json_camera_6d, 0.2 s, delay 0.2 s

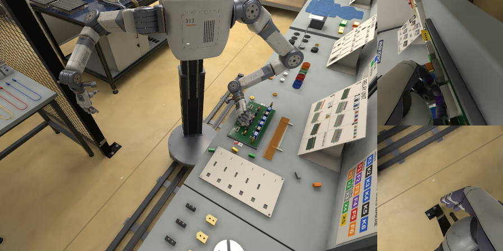R -526 -138 1167, 14 -9 99, -11 99 11, 96, tips 15 -12 123, 21 106 124, 4 106 125, -13 107 122, -28 104 102. L 351 -15 1141, 75 66 5, 53 -65 54, 6, tips 15 -31 107, 18 -61 108, 6 -45 63, -10 -43 56, -22 -42 51. Base. Camera 910, -2 -63 -78
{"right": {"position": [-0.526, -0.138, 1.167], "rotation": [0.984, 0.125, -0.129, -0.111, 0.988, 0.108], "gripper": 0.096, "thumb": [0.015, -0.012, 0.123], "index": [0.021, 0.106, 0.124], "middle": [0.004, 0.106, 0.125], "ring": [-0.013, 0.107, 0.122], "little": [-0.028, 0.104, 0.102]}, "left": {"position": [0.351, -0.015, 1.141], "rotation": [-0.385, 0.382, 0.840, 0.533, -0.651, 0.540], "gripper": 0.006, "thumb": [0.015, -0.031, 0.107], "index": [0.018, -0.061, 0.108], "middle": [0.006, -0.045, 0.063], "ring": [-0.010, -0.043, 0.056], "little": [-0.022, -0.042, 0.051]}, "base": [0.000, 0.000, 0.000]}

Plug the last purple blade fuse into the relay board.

{"right": {"position": [-0.526, -0.138, 1.167], "rotation": [0.984, 0.126, -0.129, -0.112, 0.988, 0.109], "gripper": 0.096, "thumb": [0.015, -0.012, 0.123], "index": [0.021, 0.106, 0.124], "middle": [0.004, 0.106, 0.125], "ring": [-0.013, 0.107, 0.122], "little": [-0.028, 0.104, 0.102]}, "left": {"position": [0.351, -0.015, 1.140], "rotation": [-0.385, 0.379, 0.842, 0.533, -0.653, 0.537], "gripper": 0.000, "thumb": [0.020, -0.050, 0.096], "index": [0.022, -0.043, 0.096], "middle": [0.006, -0.046, 0.063], "ring": [-0.010, -0.044, 0.056], "little": [-0.022, -0.042, 0.051]}, "base": [0.000, 0.000, 0.000]}
